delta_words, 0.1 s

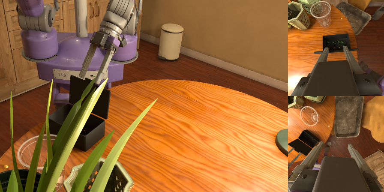R -395 241 553, 0 100 0, -99 0 -13, 80. L -130 422 757, -32 78 -54, -86 0 51, 49. Camera 600, 5 53 85, 100 -9 0

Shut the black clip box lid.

R right 0 L left 1 down 2 near 2 tipaway 0
